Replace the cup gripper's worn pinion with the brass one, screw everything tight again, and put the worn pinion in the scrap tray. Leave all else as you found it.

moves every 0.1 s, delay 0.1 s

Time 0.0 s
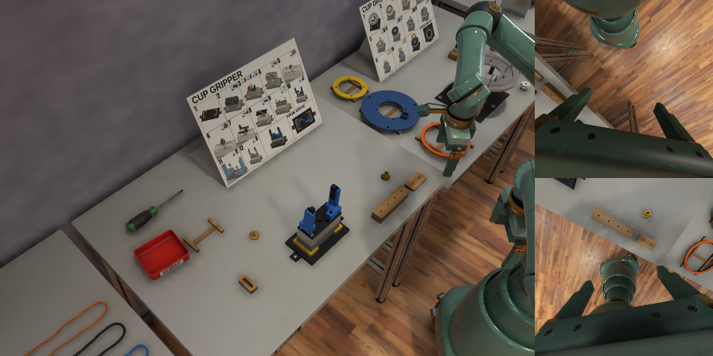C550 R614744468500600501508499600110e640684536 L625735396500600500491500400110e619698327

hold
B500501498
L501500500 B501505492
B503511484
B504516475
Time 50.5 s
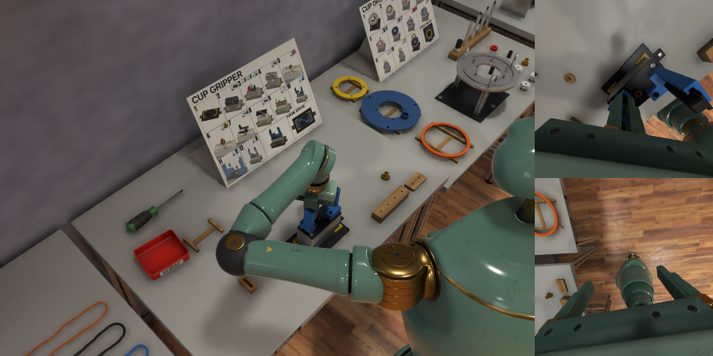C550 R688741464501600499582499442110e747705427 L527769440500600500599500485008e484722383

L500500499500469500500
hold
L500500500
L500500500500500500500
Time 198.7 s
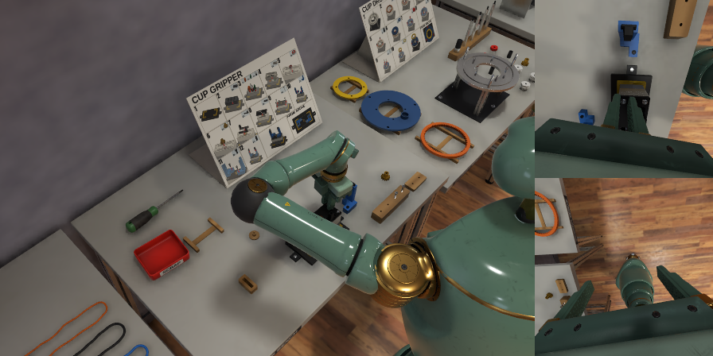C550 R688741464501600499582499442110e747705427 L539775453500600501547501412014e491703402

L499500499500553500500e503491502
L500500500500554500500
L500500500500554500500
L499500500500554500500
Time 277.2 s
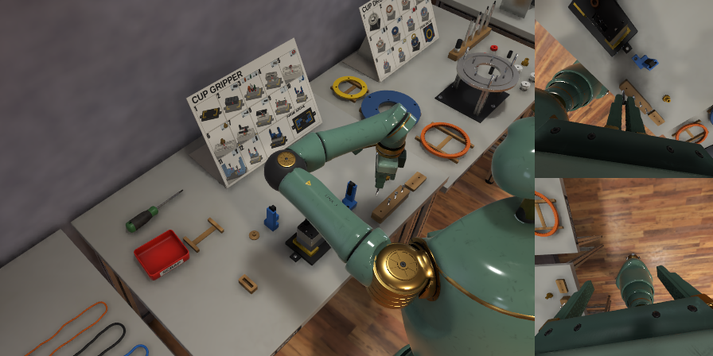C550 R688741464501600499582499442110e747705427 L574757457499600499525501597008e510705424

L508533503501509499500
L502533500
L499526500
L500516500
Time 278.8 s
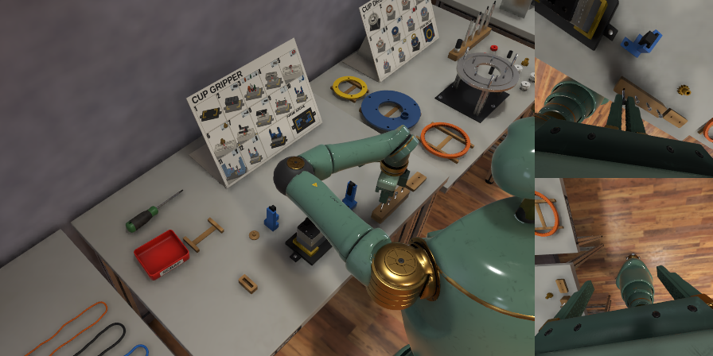C550 R688741464500600499582499442110e747705427 L579776459500600500541500591008e513715428

L499508500
L500507500
L501505500
L501504500
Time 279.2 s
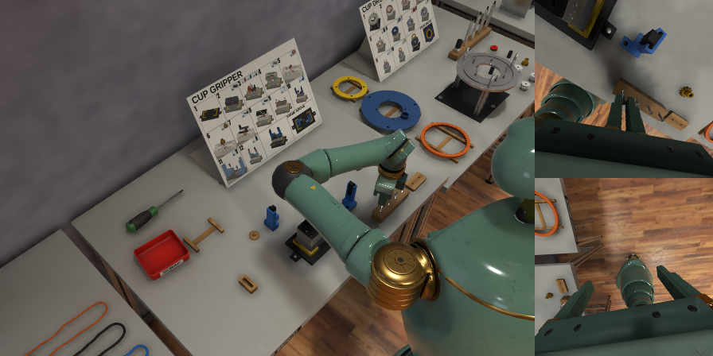C550 R688741464500600499582499442110e747705427 L579779459502600501541499591008e513718427

hold
hold
hold
L499504499500500500500
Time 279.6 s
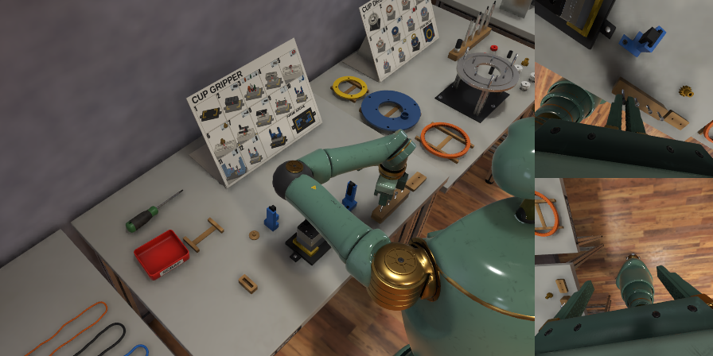C550 R688741464500600499582499442110e747705427 L580779459502600501541498591008e513718427

hold
hold
L499501500e500496500
L500497499
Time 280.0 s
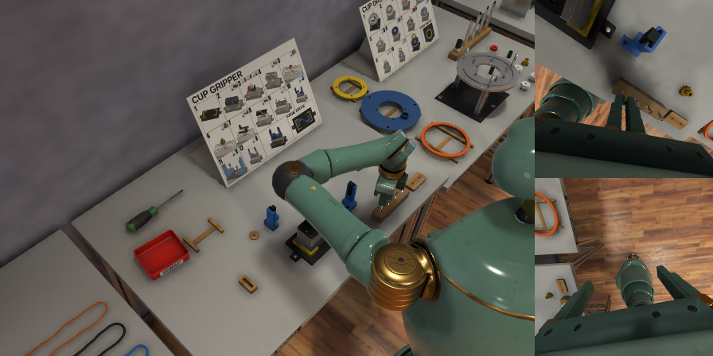C550 R688741464500600499582499442110e747705427 L579779459503600501541498591008e513718427

L500494499
L500492499
hold
hold
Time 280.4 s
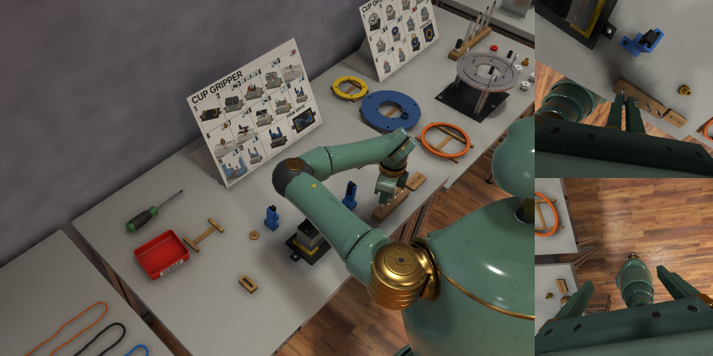C550 R688741464500600499582499442110e747705427 L579777459502600501541498591008e513716427

hold
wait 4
L500501500501500499500
L500503500501500497500
L500505500
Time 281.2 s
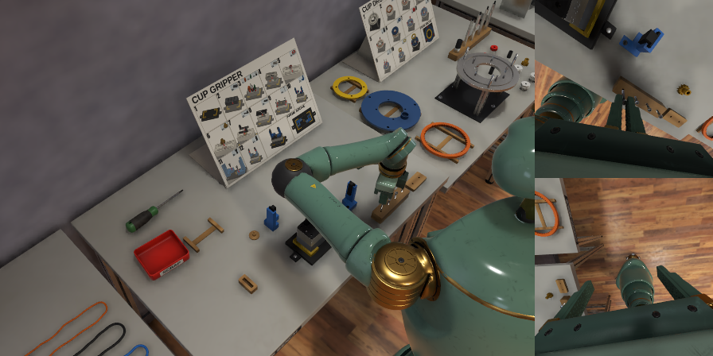C550 R688741464500600499582499442110e747705427 L579777459503600501541497591008e512716427

L500506499501500499500
L500505499
L500504499
hold
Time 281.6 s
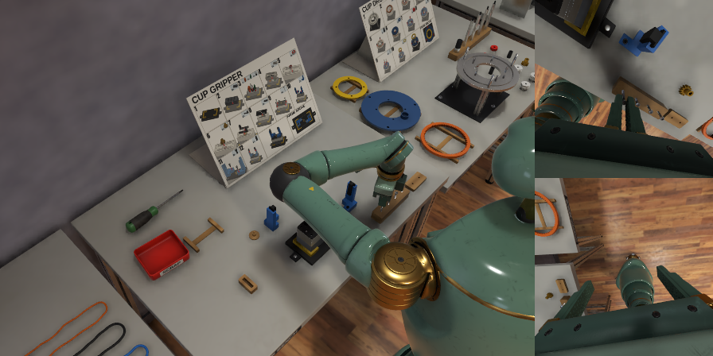C550 R688741464500600499582499442110e747705427 L579779459505600502541496591008e511718426

hold
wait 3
L500502500
L500505500
L500508500
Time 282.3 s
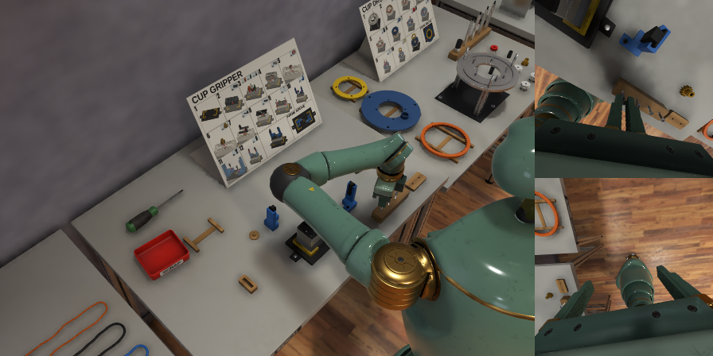C550 R688741464500600499582499442110e747705427 L579781459505600502541496591008e511718426

L500509499
L500508499
L501506500
hold
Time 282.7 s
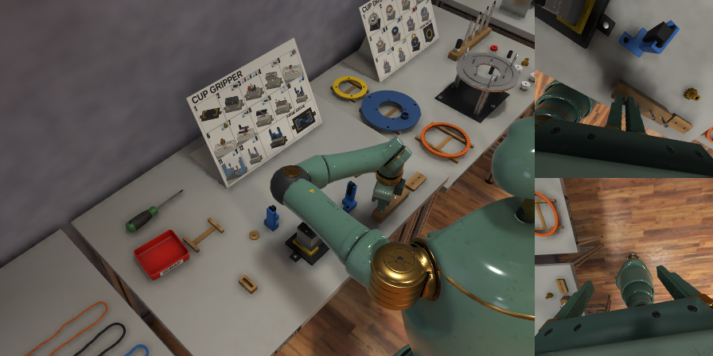C550 R688741464500600499582499442110e747705427 L579784459505600502541496591008e512721426

L500500499500500500514
L500500499500500499507
hold
L500499500
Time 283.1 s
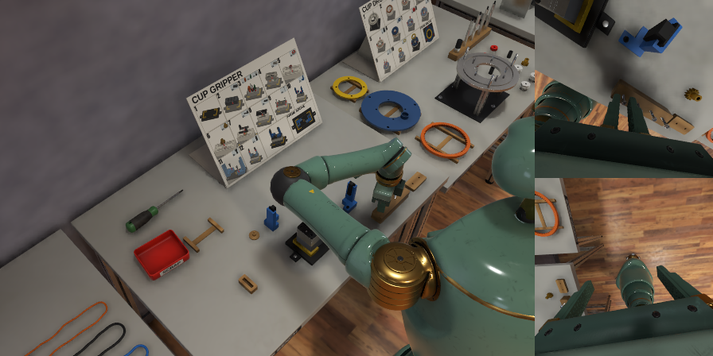C550 R688741464500600499582499442110e747705427 L580785459506600502541496591015e512721426

hold
hold
hold
hold
L500494500
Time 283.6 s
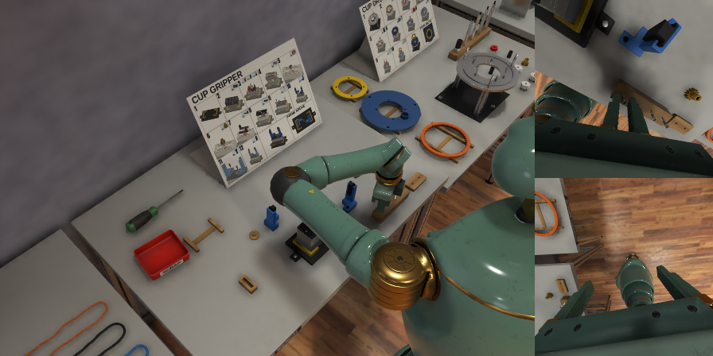C550 R688741464500600499582499442110e747705427 L580785459506600502541496591015e511721426

L500487500
L500477499
L500469499
L500467500
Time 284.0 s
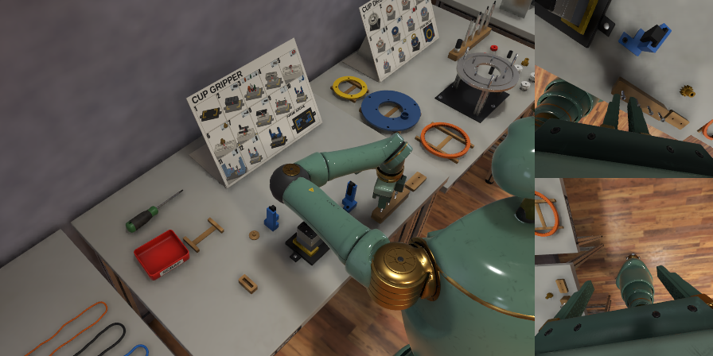C550 R688741464500600499582499442110e747705427 L580779459506600502541496591015e511718426

L498471499500502501500
L489482495501514501500
L478491490501527501500
L473495488501532502500
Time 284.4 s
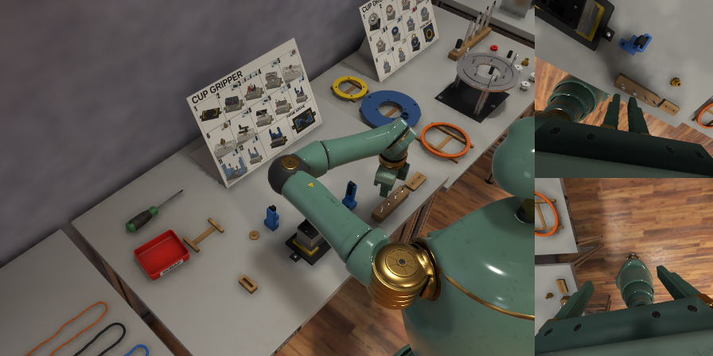C550 R688741464500600499582499442110e747705427 L578767458505600503549495587015e509710424

L471496488501534502500
L466497487500541502500
L460498485501548503540
L458499483501551503540
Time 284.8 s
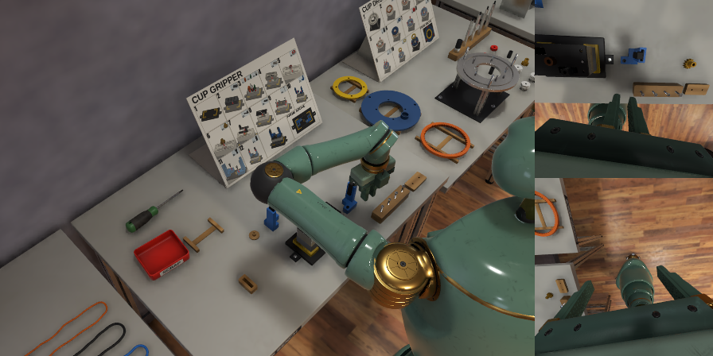C550 R688741464500600499582499442110e747705427 L564765453504600501588496548015e499705414

L458499482500551502540
L458500483500551502513
L461501485500548502500
L467503488499541502500
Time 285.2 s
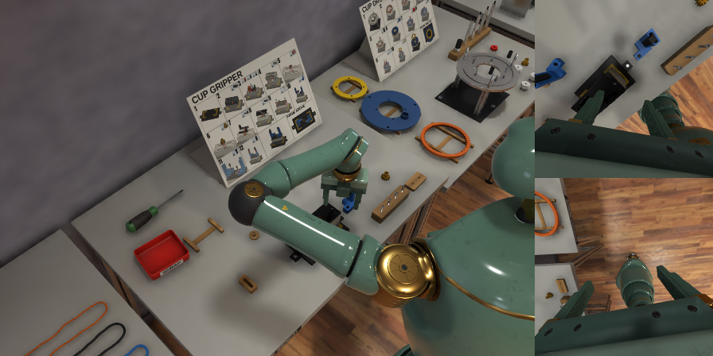C550 R688741464500600499582499442110e747705427 L545765445502600501596499472068e489702398

L475505491499531502500
L485506495500518502500
L494505497500508501500
hold
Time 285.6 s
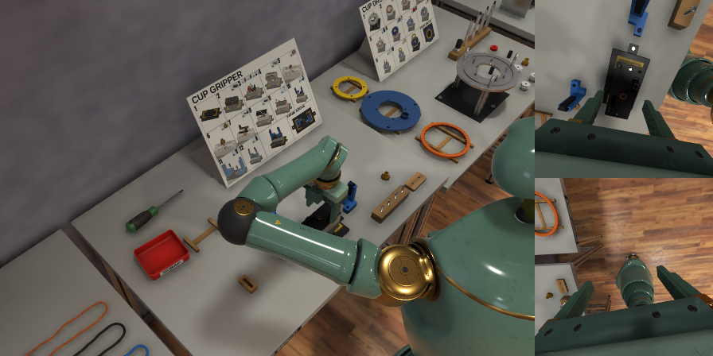C550 R688741464500600499582499442110e747705427 L533768441500600500572500431068e485702388

hold
L500500500
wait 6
L500503499500500500495
L500507499
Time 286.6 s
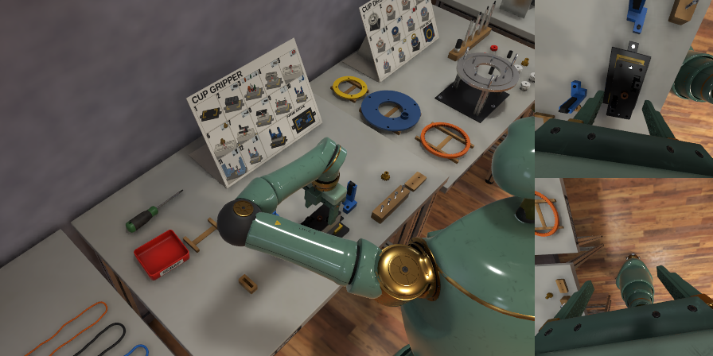C550 R688741464500600499582499442110e747705427 L533768441500600500570500429068e485703388

L500511499
L500514500e500502502
L500512500
L501508500
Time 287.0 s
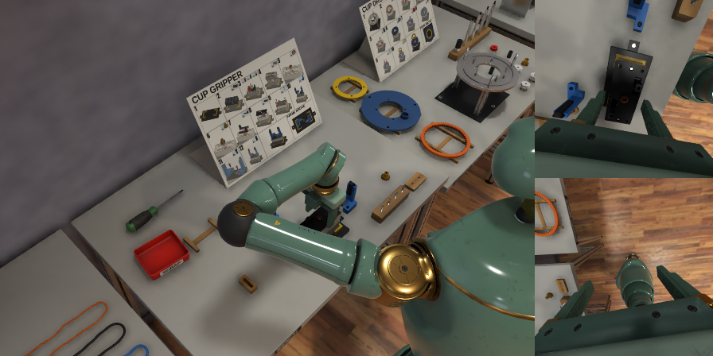C550 R688741464501600499582499442110e747705427 L533773441500600500570500429063e485704389

L501504500
hold
L500500499
hold
hold
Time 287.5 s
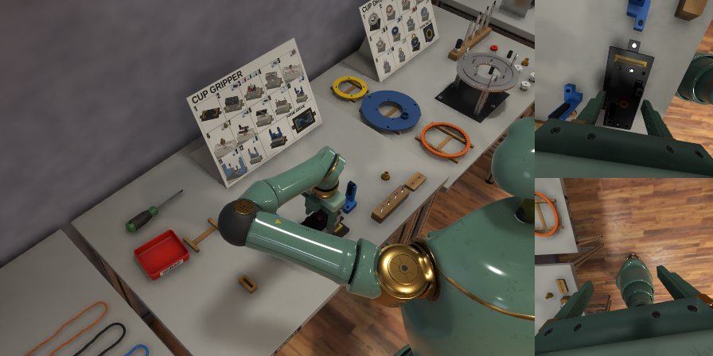C550 R688741464500600499582499442110e747705427 L533776441500600500570500429063e485705389

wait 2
L500500500500500500460
L500500500500500500460
L500499500500500500460
L500499500500500500490
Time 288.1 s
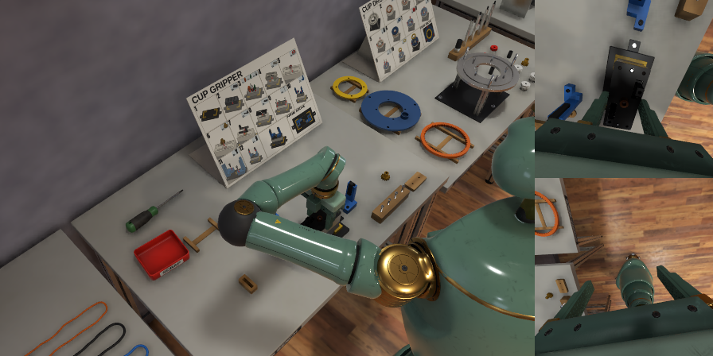C550 R688741464500600499582499442110e747705427 L533775441500600500570500429053e485705389

L500500499500500500490
L500500499500500500490
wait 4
L500498500
L500496500
L501494500
L501495500
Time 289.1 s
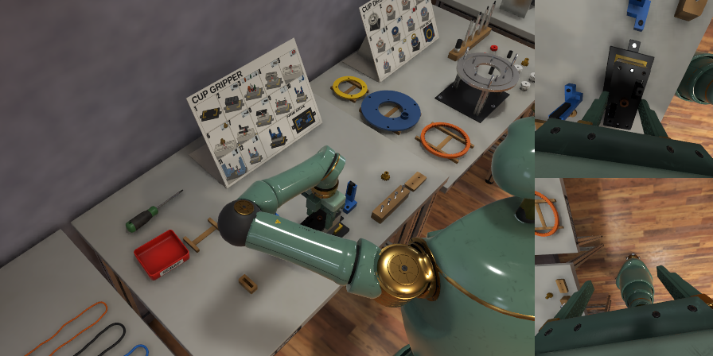C550 R688741464500600499582499442110e747705427 L533775441500600500570500429053e485704389

L500497500
hold
hold
hold
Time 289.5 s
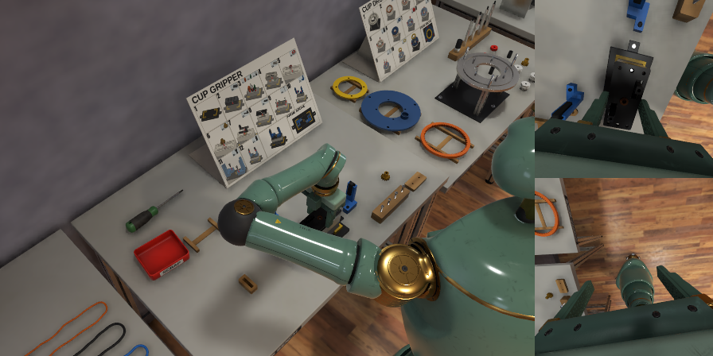C550 R688741464500600499582499442110e747705427 L533774441500600500570500429053e485704389

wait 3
L500497499
L500493499
L500488499
L500486500
L500486500
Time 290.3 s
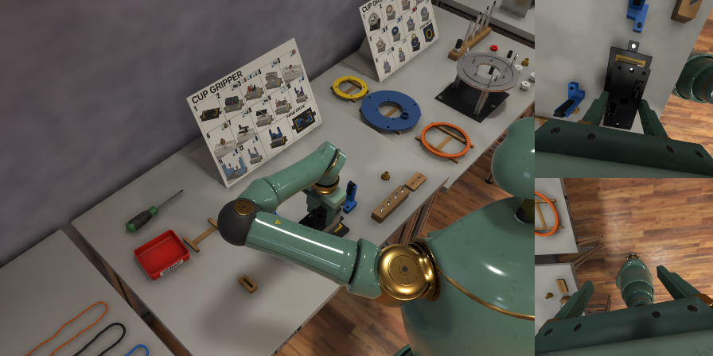C550 R688741464500600499582499442110e747705427 L533771441500600500570500429053e485703388

L500488499
L501493499
hold
L500500500
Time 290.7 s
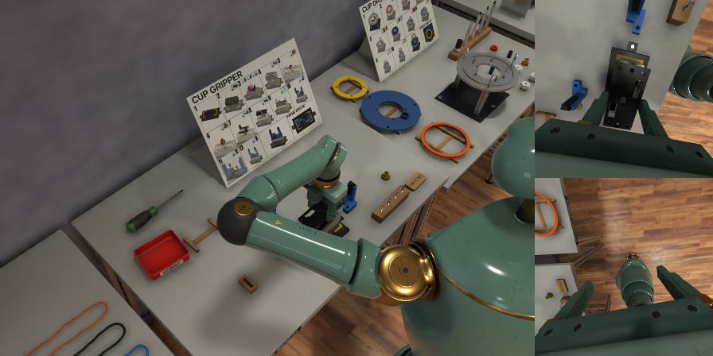C550 R688741464500600499582499442110e747705427 L533766441500600500570500429053e485701388

hold
hold
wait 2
L498499506
L496499514
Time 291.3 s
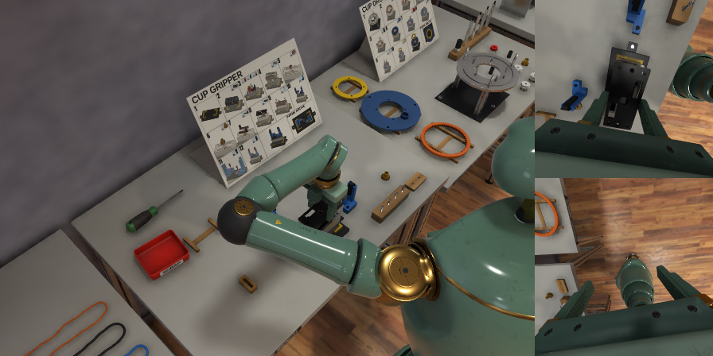C550 R688741464500600499582499442110e747705427 L533766441500600500570500429053e485701388

L494499526
L491499537
L489498546
L488499551
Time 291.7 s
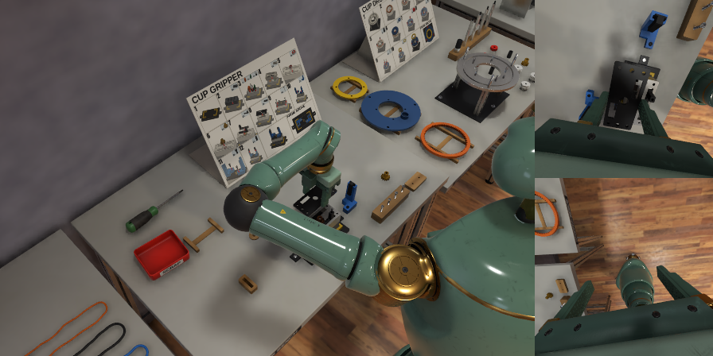C550 R688741464501600499582499442110e747705427 L530766455500600499570499429053e488700395

L487503555
L487509552
L491519533
L496529511
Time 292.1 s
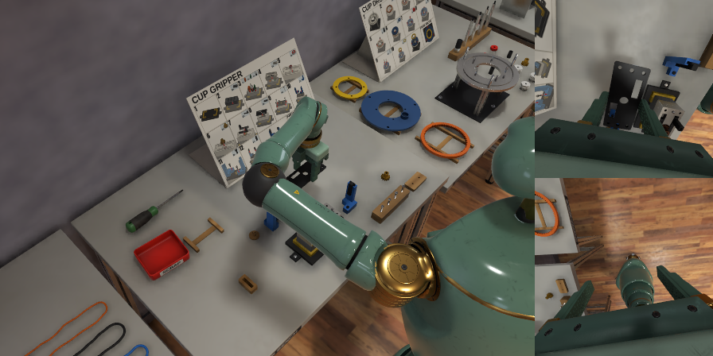C550 R688741464501600499582499442110e747705427 L525769477500600499570499429053e497701411

L499537499
L499542497
L500539499
L501532500
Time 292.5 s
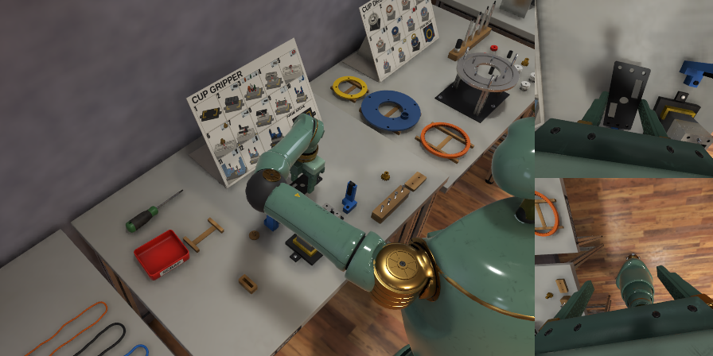C550 R688741464501600499582499442110e747705427 L524786478500600500570500429053e498710414

L501524499
L501515499
L501508499
L500503500
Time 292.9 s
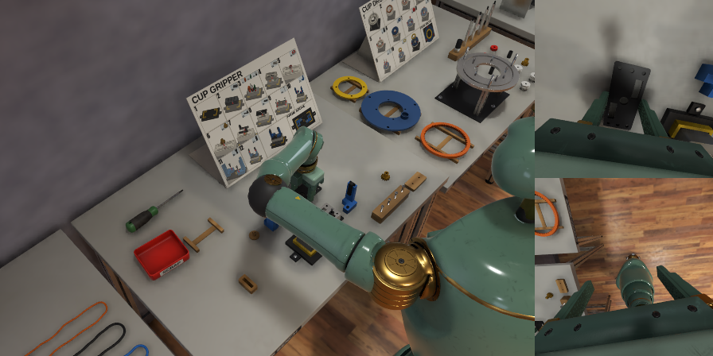C550 R688741464500600499582499442110e747705427 L524795478500600500570500429053e499716415

hold
L500500499500501500515
L500500499500500500513
hold
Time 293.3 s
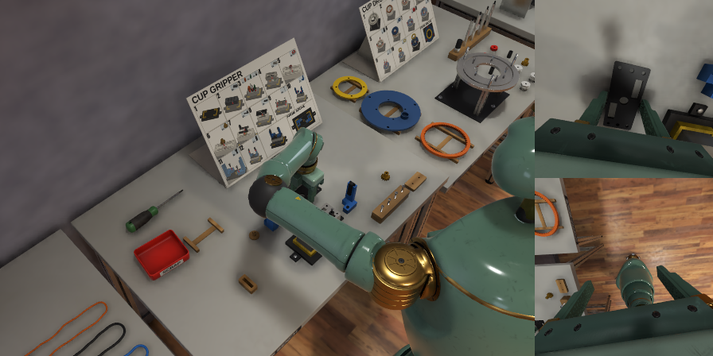C550 R688741464500600499582499442110e747705427 L524796478500600500570500428067e500716415

hold
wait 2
L500493499
L500485499e500488501
L501475500e499483499
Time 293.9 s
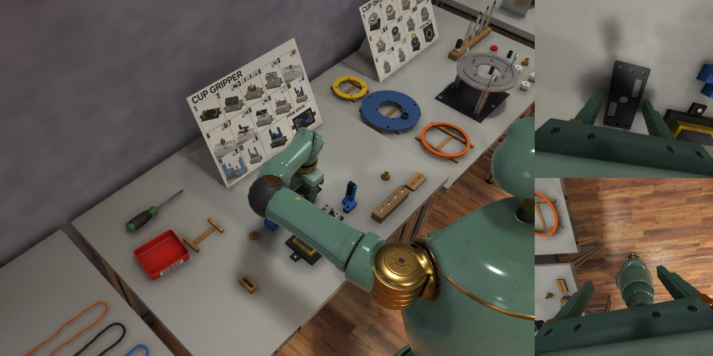C550 R688741464501600499582499442110e747705427 L524795478500600500570500429066e499716415

L501465500
L500457498
L501453497
L503459489
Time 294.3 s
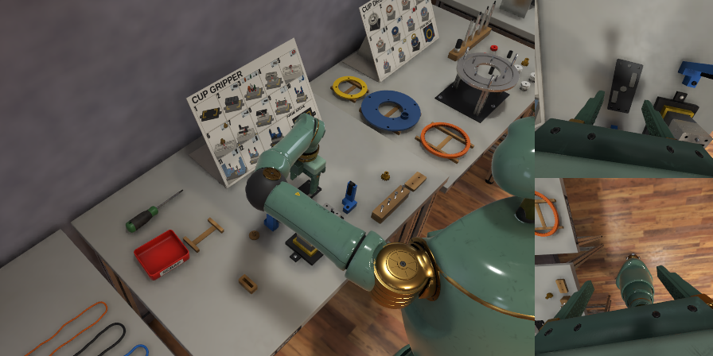C550 R688741464501600499582499442110e747705427 L524780478500600500570501429066e498707413

L505469479
L508479466
L512488454499500500474
L513494447
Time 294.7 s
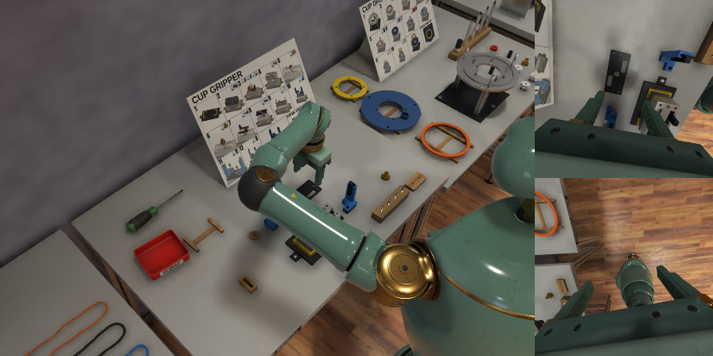C550 R688741464500600499582499442110e747705427 L527766469500600501570501429066e494700405

L512498446
L511502454
L508506466
L505507479
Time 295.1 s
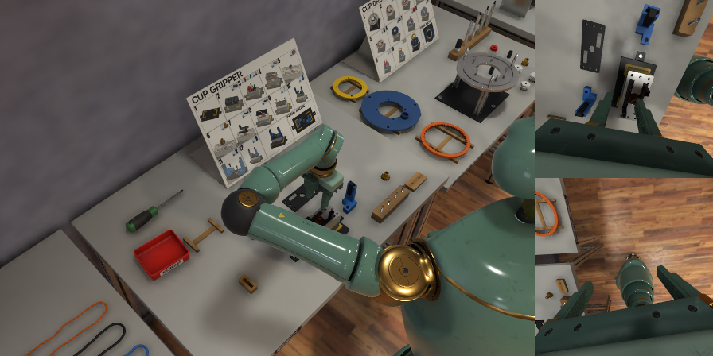C550 R688741464500600499582499442110e747705427 L532765447499600501570501429040e487700391

L503507490
L501504496
hold
hold
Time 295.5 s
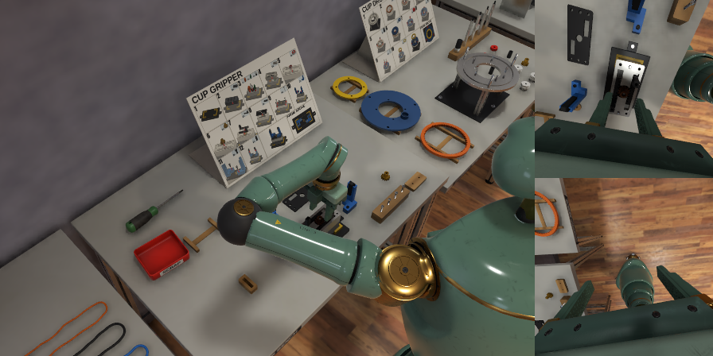C550 R688741464500600499582499442110e747705427 L533767441499600500570500429040e485702388

hold
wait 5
L501503499501500500484
L500508499
L500513500500500500500
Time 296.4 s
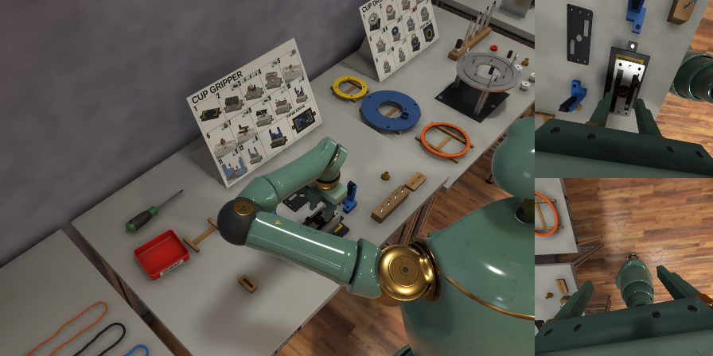C550 R688741464500600499582499442110e747705427 L533768441500600500570500429039e485702388

L500515501
L500513501
L500509501
L500504500
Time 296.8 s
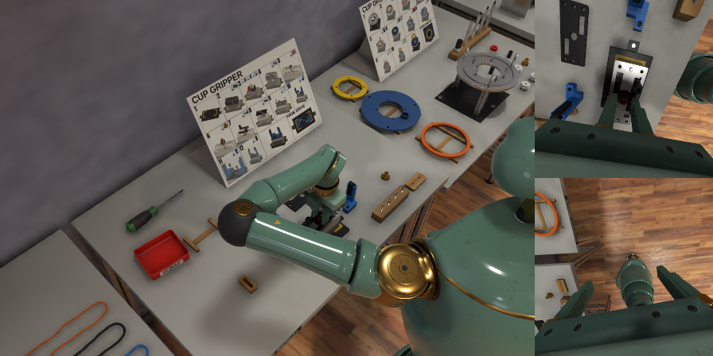C550 R688741464501600499582499442110e747705427 L533774441500600500570500429024e485705389

hold
hold
L500499500500500500476
hold
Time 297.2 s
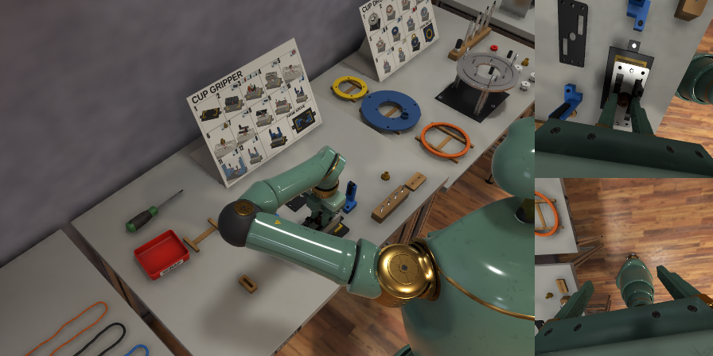C550 R688741464500600499582499442110e747705427 L533775441500600500570500429024e485705389

hold
hold
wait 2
L500497500
L500494500
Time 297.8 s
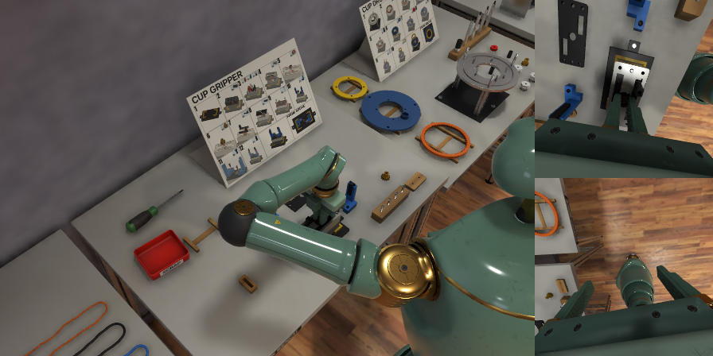C550 R688741464500600499582499442110e747705427 L533775441500600500570500429012e485705390

L500488500
L500484500
L501482500
L501483499e501490499
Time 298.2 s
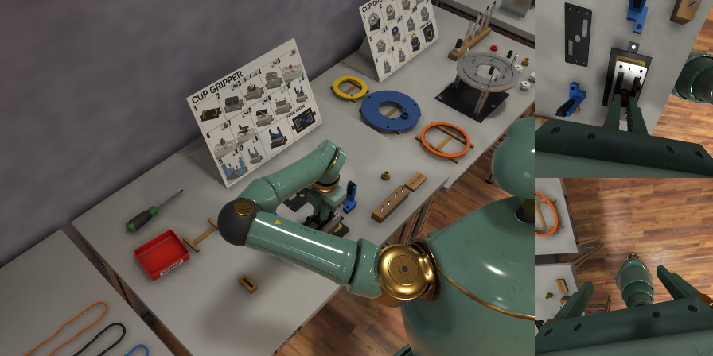C550 R688741464500600499582499442110e747705427 L533770441500600500570500429012e485703389

L501490499
hold
hold
hold
L500499500
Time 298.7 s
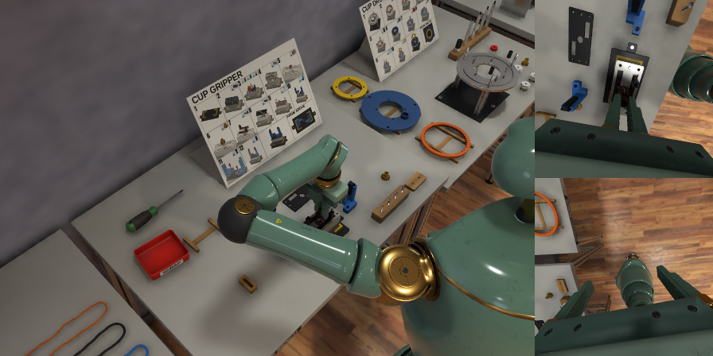C550 R688741464500600499582499442110e747705427 L533766441500600500570500429012e486701388

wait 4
L499495499
L497489499
L486486497
L472486494
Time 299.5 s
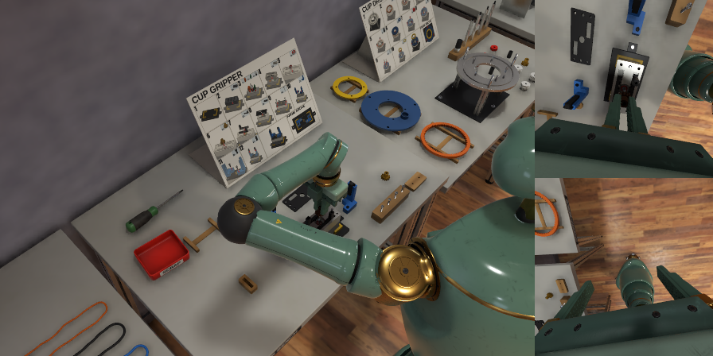C550 R688741464500600499582499442110e747705427 L533764441500600500570500429012e486700388

L459491492
L450495492
L444498492
L443500490
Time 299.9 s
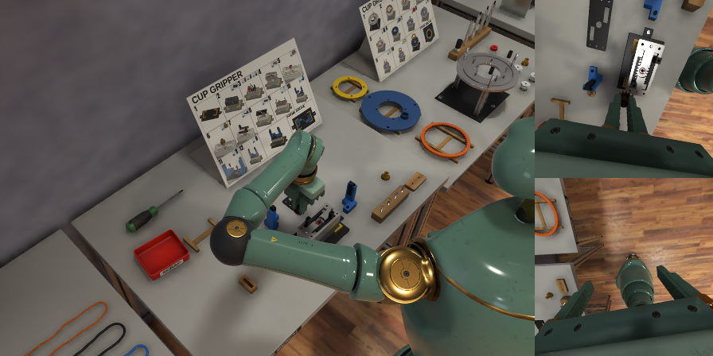C550 R688741464500600499582499442110e747705427 L516760439500600500570500429012e482702375

L443500489
L442501488
L442501489
L442501490
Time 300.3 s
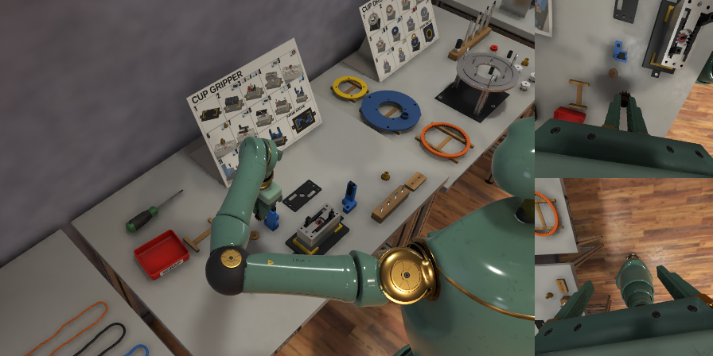C550 R688741464500600499582499442110e747705427 L490760434501600500570500429012e481707363

L443502492
L444503493
L443502492e500496506
L444502491e499494510
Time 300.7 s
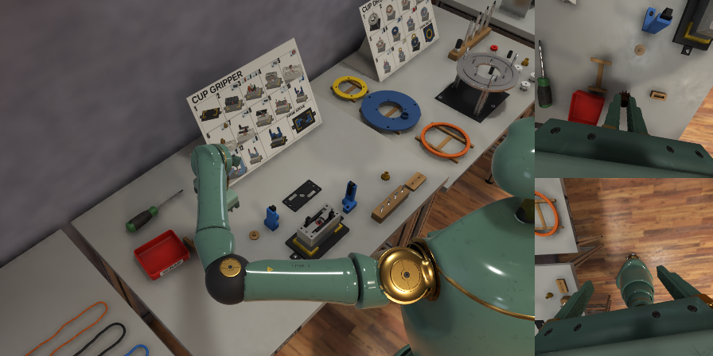C550 R688741464500600499582499442110e747705427 L465761431501600500570500429012e481708361

L443503491e499494516
L446505492e500495522
L457514494e501498523
L469523495
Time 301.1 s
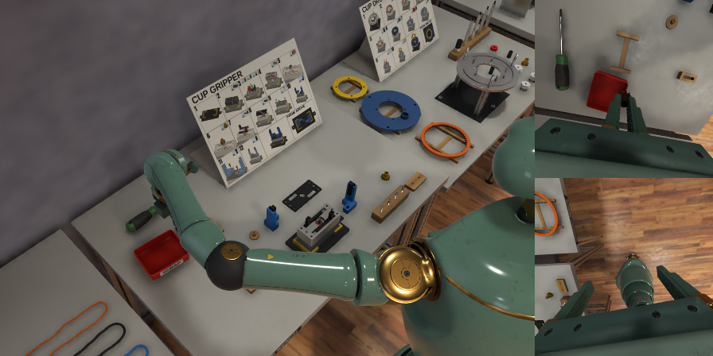C550 R688741464500600499582499442110e747704427 L441763427501600500570499429012e481706368

L482530496
L492533498
L497526499
L499517500
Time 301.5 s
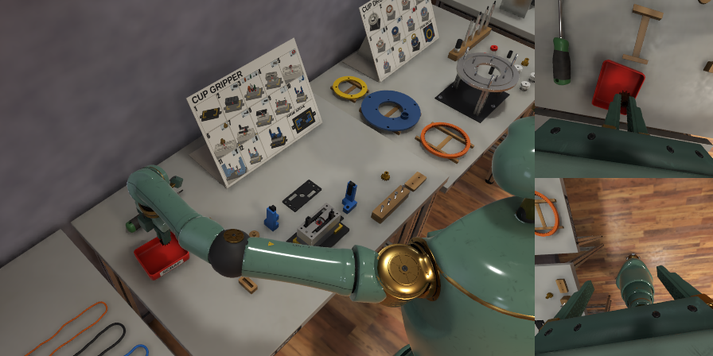C550 R688741464500600499582499442110e747704427 L432775425500600500571500429012e482709375

L500508500
hold
hold
hold
hold
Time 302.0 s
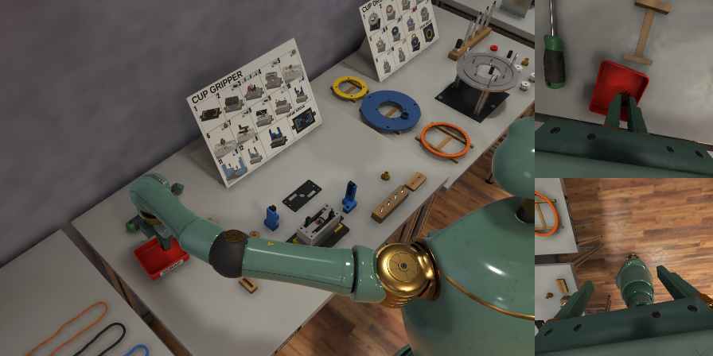C550 R688741464501600499582499442110e747704427 L431780425500600500570500429012e482711375

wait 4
L500504499
L500511499
L500519500
L500524501
